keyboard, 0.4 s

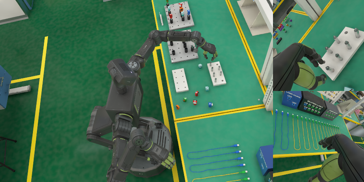R -127 1418 494, 0 100 0, 88 0 -48, 96, tips 15 -12 123, 21 106 124, 4 106 125, -13 107 122, -28 104 102. L 230 1651 1296, -1 100 0, -96 -1 29, 26, tips 15 -26 124, 24 -67 126, 6 -67 125, -10 -40 66, -22 -39 59. Camera 1750, -16 83 54, 98 19 0

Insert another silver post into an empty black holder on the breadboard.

L> d6 f9 s7
